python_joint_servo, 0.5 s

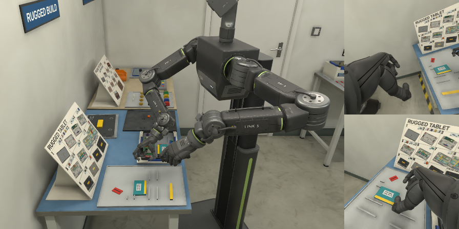R joints 60 11 -110 97 5 -68 141, 444 106 117, 13 51 -85, 97 -25 0, 26, tips 14 13 91, 13 66 92, 6 37 63, -8 34 55, -18 33 50. L joints 97 104 -108 124 85 -41 25, 402 377 306, 0 -31 -95, -100 1 0, 30, tips 13 -10 91, 13 -69 91, 6 -36 62, -8 -34 56, -18 -32 50. Torso joints 871. Base. Camera 661 1101 875, -29 -84 -46, -95 31 3
right.servo_j([1.048, 0.195, -1.913, 1.692, 0.092, -1.182, 2.463])
right.gripper.move(0.026)
right.move_thumb(0.014, 0.013, 0.091)
right.move_index(0.013, 0.066, 0.092)
right.move_middle(0.006, 0.037, 0.063)
right.move_ring(-0.008, 0.034, 0.055)
right.move_little(-0.018, 0.033, 0.050)
left.servo_j([1.688, 1.818, -1.877, 2.158, 1.480, -0.714, 0.432])
left.gripper.move(0.030)
left.move_thumb(0.013, -0.010, 0.091)
left.move_index(0.013, -0.069, 0.091)
left.move_middle(0.006, -0.036, 0.062)
left.move_ring(-0.008, -0.034, 0.056)
left.move_little(-0.018, -0.032, 0.050)
torso.move(0.871)
base.move(0.000, 0.000, 0.000)

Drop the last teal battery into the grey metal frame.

right.servo_j([0.958, 0.185, -1.901, 1.583, 0.006, -1.107, 2.468])
right.gripper.move(0.042)
right.move_thumb(0.013, 0.002, 0.099)
right.move_index(0.012, 0.077, 0.100)
right.move_little(-0.018, 0.033, 0.049)
left.move_index(0.013, -0.069, 0.092)
